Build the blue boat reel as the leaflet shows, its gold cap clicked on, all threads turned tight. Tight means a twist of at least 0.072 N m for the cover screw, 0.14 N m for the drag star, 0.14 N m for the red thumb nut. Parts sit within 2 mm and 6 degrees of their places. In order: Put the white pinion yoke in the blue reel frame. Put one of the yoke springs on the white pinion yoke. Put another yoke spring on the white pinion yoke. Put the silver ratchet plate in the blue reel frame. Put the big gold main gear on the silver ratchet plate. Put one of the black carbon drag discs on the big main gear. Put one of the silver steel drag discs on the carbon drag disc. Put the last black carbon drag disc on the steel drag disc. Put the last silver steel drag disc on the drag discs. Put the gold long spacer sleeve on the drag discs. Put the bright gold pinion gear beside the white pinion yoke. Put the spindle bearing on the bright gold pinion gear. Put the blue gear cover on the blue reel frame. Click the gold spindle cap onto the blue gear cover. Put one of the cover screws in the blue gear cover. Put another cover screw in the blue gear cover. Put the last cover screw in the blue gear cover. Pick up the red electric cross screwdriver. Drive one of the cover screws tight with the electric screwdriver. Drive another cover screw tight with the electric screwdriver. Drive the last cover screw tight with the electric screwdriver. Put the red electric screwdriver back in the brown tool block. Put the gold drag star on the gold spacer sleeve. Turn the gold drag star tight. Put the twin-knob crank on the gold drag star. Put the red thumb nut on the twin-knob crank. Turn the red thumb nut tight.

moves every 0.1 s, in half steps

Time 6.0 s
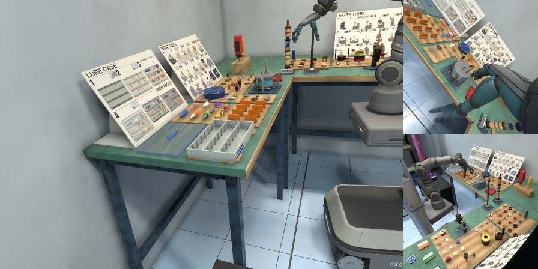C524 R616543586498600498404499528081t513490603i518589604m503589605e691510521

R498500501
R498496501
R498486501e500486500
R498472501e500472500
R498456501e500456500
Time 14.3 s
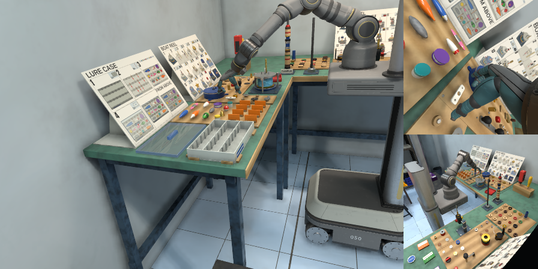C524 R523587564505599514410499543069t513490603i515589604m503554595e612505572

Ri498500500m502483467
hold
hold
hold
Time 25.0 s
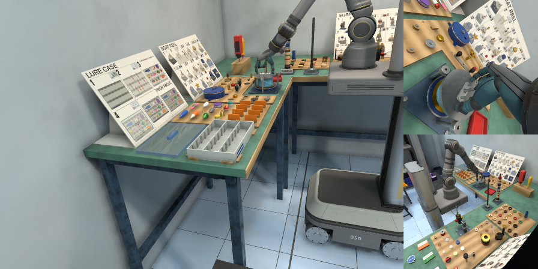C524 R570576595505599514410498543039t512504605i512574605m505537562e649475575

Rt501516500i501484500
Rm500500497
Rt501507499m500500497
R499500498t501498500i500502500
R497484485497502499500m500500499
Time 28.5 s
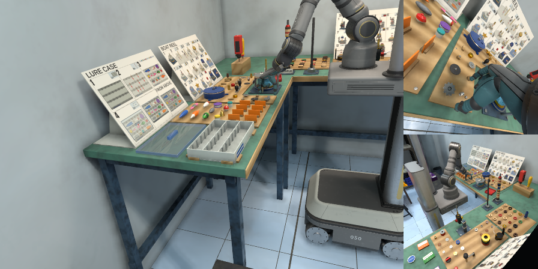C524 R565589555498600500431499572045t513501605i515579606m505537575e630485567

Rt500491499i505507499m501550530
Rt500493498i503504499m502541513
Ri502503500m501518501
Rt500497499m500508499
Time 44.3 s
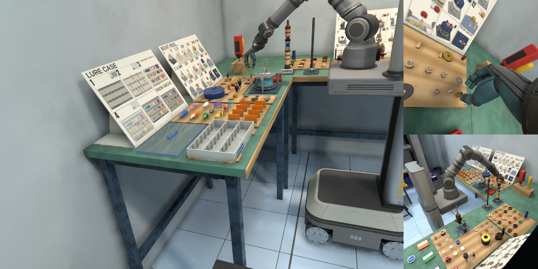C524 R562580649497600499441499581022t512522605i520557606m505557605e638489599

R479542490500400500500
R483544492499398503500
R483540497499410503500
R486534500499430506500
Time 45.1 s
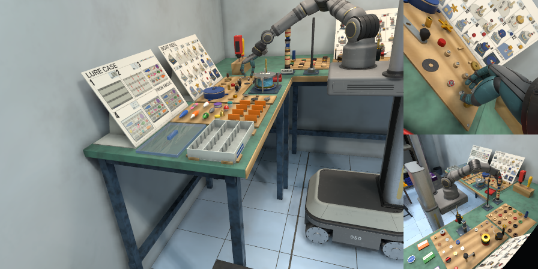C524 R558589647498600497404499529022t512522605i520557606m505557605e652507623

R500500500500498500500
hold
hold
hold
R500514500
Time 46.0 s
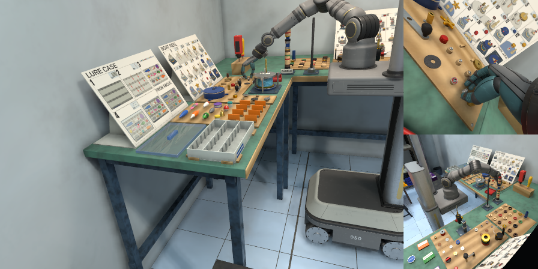C524 R558593647498600497404499529013t512527605i520552606m505553605e651508623

Rt500505500i500494500m500495500
Rt500505500i500494500m500495500
Rt500505500i500494500m500495500
Rt500506500i500494500m500495500
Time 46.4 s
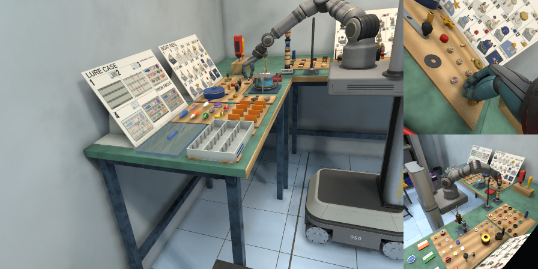C524 R558593647498600497404499529003t512531605i520546606m505548606e651508623

Rt500502499i500498499m500499499
Rt501506497i499497498m500498498
Rt501507497i499498498
Rt501509497i500498499m500495498
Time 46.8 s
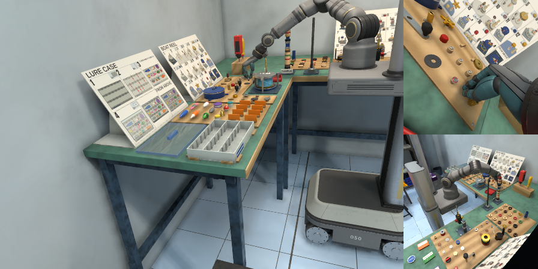C524 R558593647498600497404499529000t512533604i519541605m506547605e651508623

Rt501508498
Ri500501500
hold
R499496498500498500500
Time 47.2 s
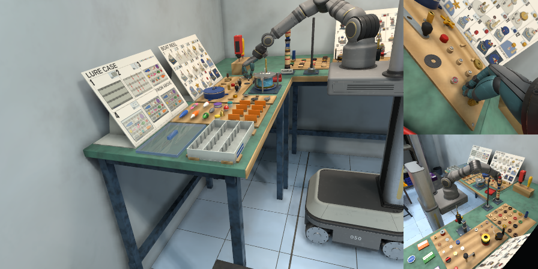C524 R558593647498600497404499529000t512533605i519540605m506547606e651508623

R502474492500494500500e518498505
R505448482500486500500
R513420459500466500500
R521402435500446500500
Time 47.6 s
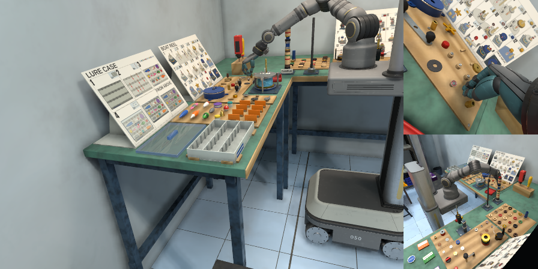C524 R559587644498600497403499522000t512533605i519540605m506548606e655507624

R525392420500430500500
R528388410500422500500
R529388408500418500500
R529390405498418501500e532520512
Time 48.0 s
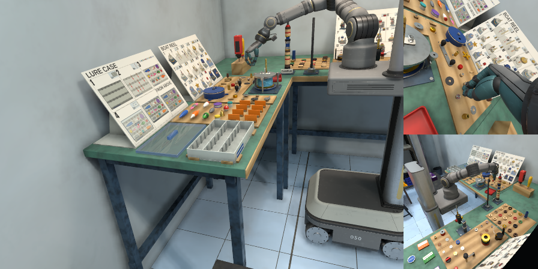C524 R562571631499600497401499485000t512533605i519540605m506548606e665508626

R533394400498418501500e518518509
R534402394498418501500
R536418383499418498500
R538440375499418498500
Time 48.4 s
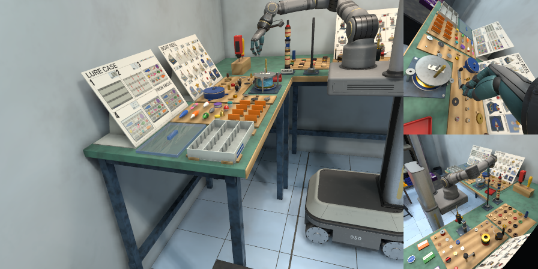C524 R568555614500600497417498445000t512534605i519540605m506548606e667510627

R540476371499418498500
R538512375499422498500
R529556405499440498500
R519590439e480546516
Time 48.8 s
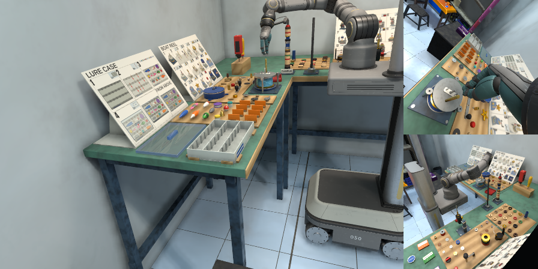C524 R574555594501600498445499416000t512534605i519540605m506548606e664512628

R510598469497482499500e490546517
R505586487e495540513
R501556494
R502530499500500500500
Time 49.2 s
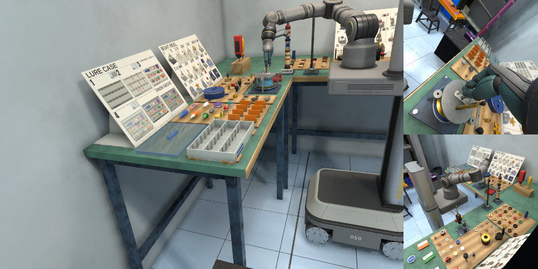C524 R575568590502600497452498412000t512534605i519540605m506548606e662519630

hold
R500502500
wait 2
R500500500
R499504503
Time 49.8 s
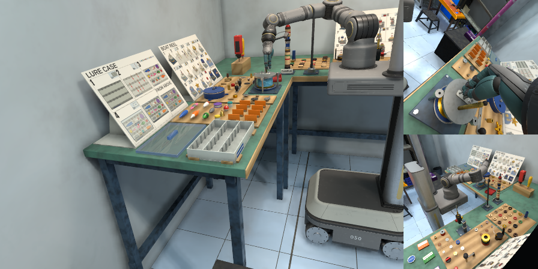C524 R575570590502600497452498412000t512534605i519540605m506548606e662519630

R499506503
R499508503
R501508502
R501508502
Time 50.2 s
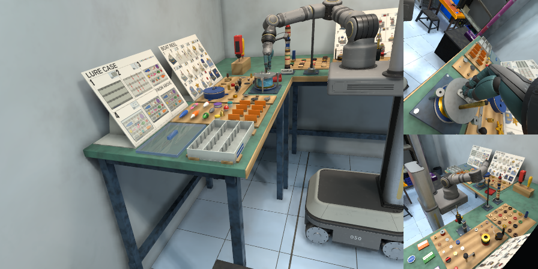C524 R575571591502600497452498412000t512534605i519540605m506548606e662519630

hold
R500504500
R500504500
R500504500
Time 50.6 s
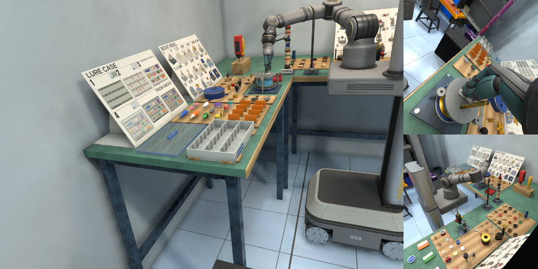C524 R575572591502600497452498412000t512534604i519540605m506548606e662520630

R500506500
hold
R500506500
hold
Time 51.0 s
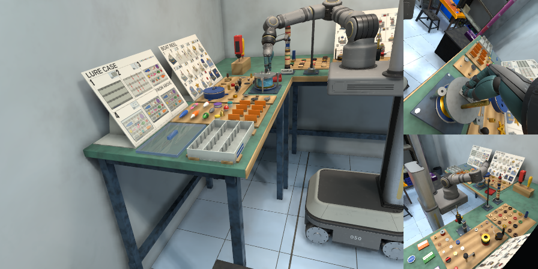C524 R575572591502600497452498412000t512534604i519540605m506548606e662520630

R500504500
hold
hold
hold
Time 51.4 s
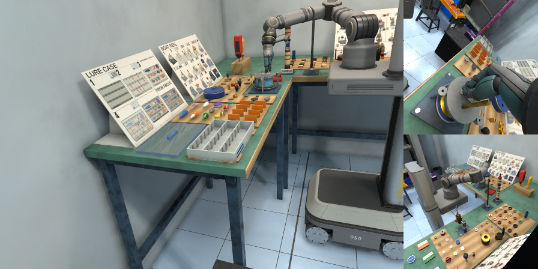C524 R575573591502600497452498412000t513534605i519541605m506548606e662520630

R500506500t501506498i501502500
R500510500t501504499i501501500m499496498
Rt500501499i500501500m500499499
Rt500499500m500501500
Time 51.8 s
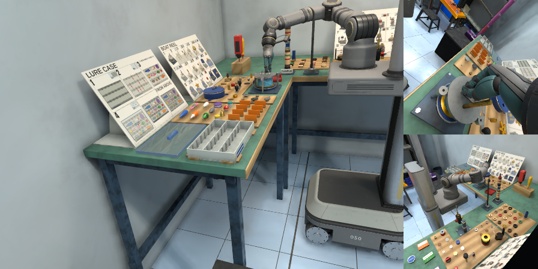C524 R575574591502600497452498412000t513533605i519539605m506548606e662520630

Rt500499500i500503501m500502500
Rt500498500i501505501m500502500
R500500500t500498500i501506502m500502500
Rt500494500i500511501m500505500
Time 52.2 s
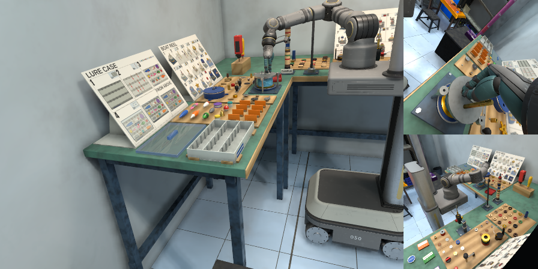C524 R576574591502600497452498412001t513531605i519540605m506550606e662521630

Rt500495500i501515501m500505500
Rt500497500i501515499m500503500
Ri501508499m500499500
Ri500501500m500497500
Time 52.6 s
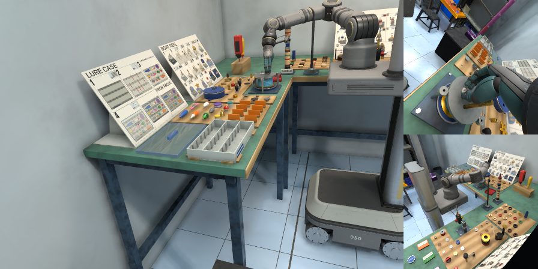C524 R576574591502600497452498412015t512527605i520555605m506554606e662521630

Ri500497501
hold
Ri500498500
hold
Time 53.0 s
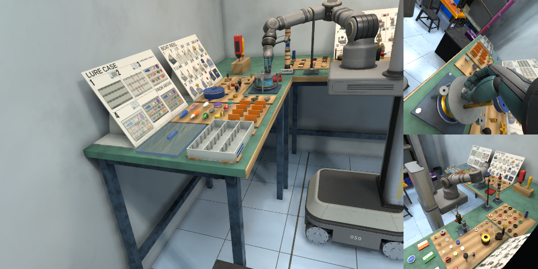C524 R576574591502600497452498412012t513527605i520552606m506552606e662521630

hold
R500474500
R500446500
R499410503
R499388503e504462488
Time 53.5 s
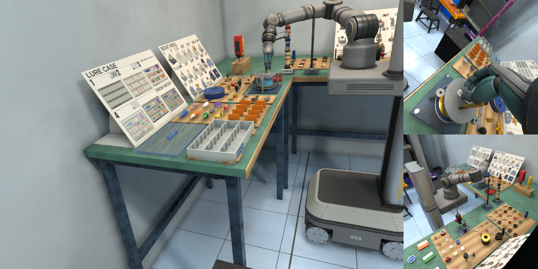C524 R576568591502600497452498412012t513527605i520552605m506552606e663518630

R499372503e503460486
R500370500e499460484
R502382499e497464485
R501404497
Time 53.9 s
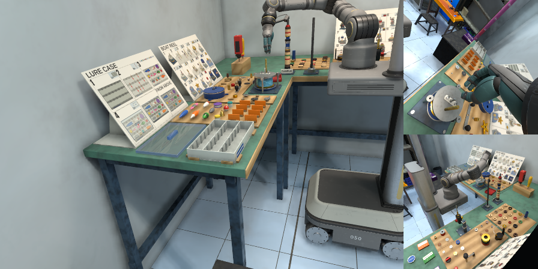C524 R576549591501600497452498413012t513527605i520552605m506552606e663512627

R501436497
hold
hold
hold
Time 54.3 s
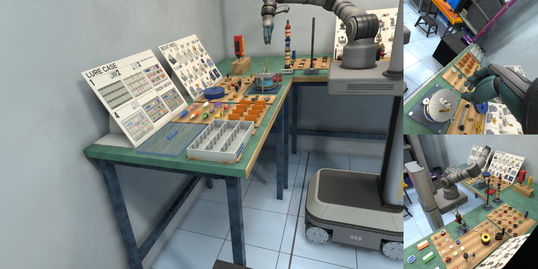C524 R576541591502600497452498412012t513527605i520552605m506552606e662509626

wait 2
R500502500
R501508494501496497500e494492495
R504520481500490490500e484478487
R506534467502484482500e473460475
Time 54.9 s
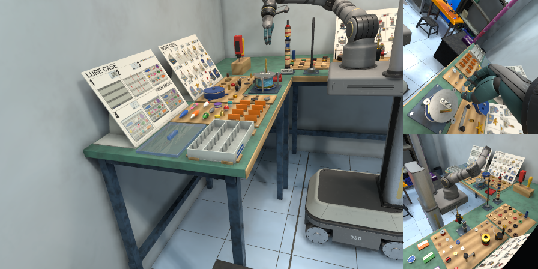C524 R576542590503600497453499412012t513527605i520552605m506552606e662508625

R511548456505478475500e460444459
R516554455504478471500e453428442
R518552459504480471500e450418427
R517542472504484473500e454412411
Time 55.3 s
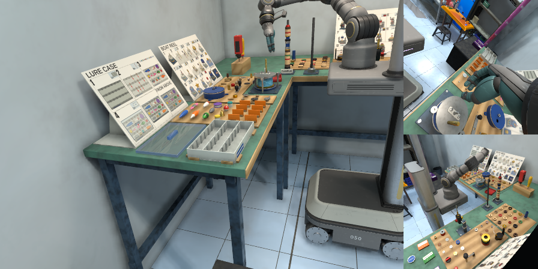C524 R578550583518598500464507407012t513527605i520552605m506552606e655498618

R515530487501492480500e463414399
R511514505499502491500e475420396
R502494521497512502500e489428396
R491474533496518515500e501436402
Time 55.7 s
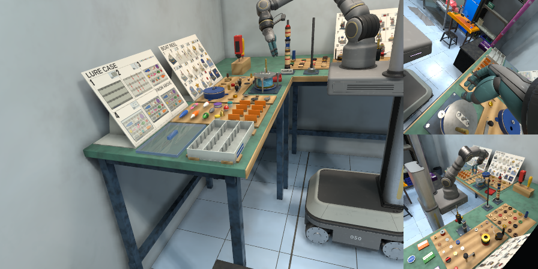C524 R581554582526597501467510406012t513527605i520552605m506552606e650486603

R484456540497522524500e510446408
R479442543498522533500e517456418
R478438542501520533500e520466430
R480444535501516530500e520476448
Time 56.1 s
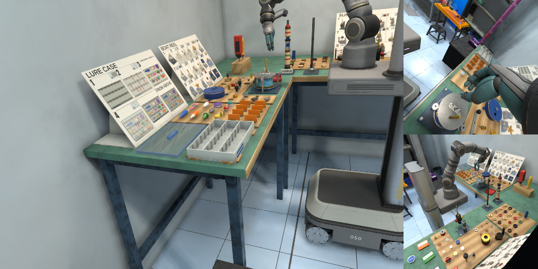C524 R578546588512599497456503410012t513527605i520552605m506552606e652478590

R488458525501510523500e515484465
R493474514e508492480
hold
hold
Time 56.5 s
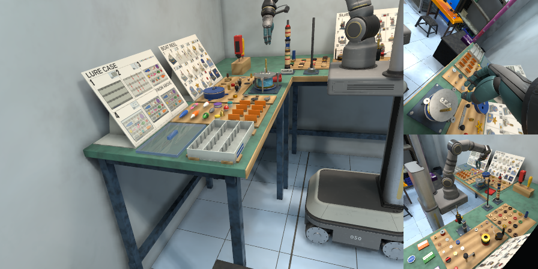C524 R576541591502600498452499412012t513527605i520552605m506552606e654476585

hold
hold
R495520482500504500500t500498500i500501500m500502500
R488540462500510500500t500493500i500507500m500507500
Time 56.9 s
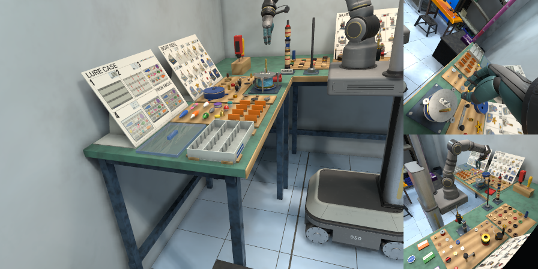C524 R575542590502600498451499413014t512526605i520552605m506553606e654476585

R481566433500518500500t500487500i500512500m499513500
R476582415498524501500t500487500i500513500m499513500
R473592404498528501500
R473598400498530501500
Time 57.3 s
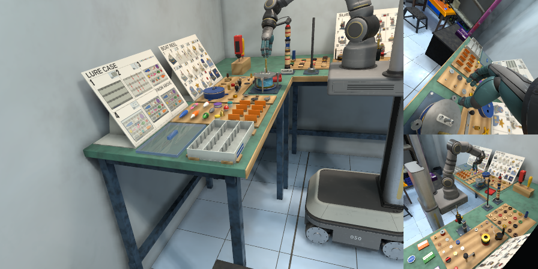C524 R571554577501600497441498419040t512514605i520565606m505566606e653476583

R473600400498532501500
R474602399498532501500
R474602399498532501500
R474600399499532503500
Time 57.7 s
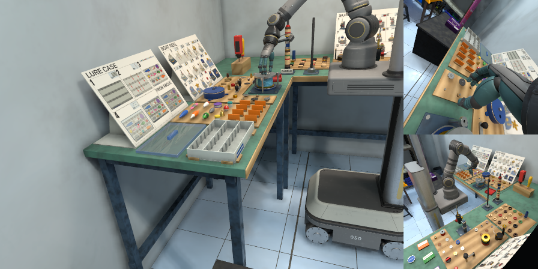C524 R566570562500600496428497431041t512512605i520566606m505567606e647478584

R473598400499532503500
R475596406499530503500
R480588421499524503500
R485574442499518503500
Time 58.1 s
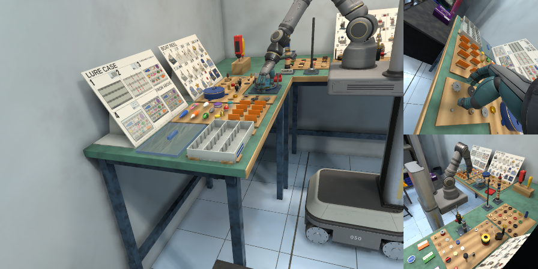C524 R563585548499600496419497442041t512512605i520566606m505567606e637484587

R492548467
hold
R498508494
hold
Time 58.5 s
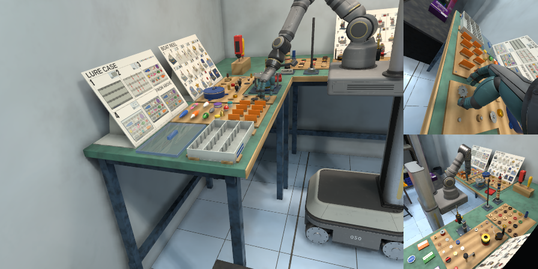C524 R562590545498600496417496445041t512512605i520566606m505567606e632489590

hold
hold
R497512499
R497522499t500504500i500497500m500496500
R497524499t500507500i500495500m500494500
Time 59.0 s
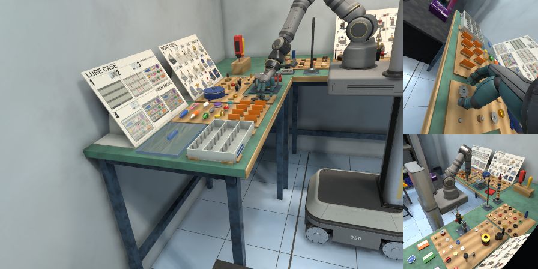C524 R561591545498600496417496445041t512513605i520566606m505566606e631490592

Ri500495500
Rt500505500i500494500m500494500
Rt500505500i500494500m500494500
Rt500505500i500494500m501494500
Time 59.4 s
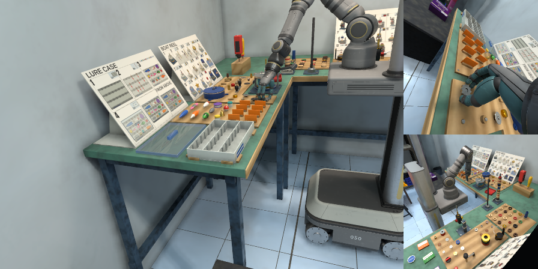C524 R561593545498600496417496445027t513520605i520559606m505559606e629492593

Rt500505500i500494500m501494500
Rt500500499i500494500m500494500
Ri500494500m500493500
Ri500499499m500493499
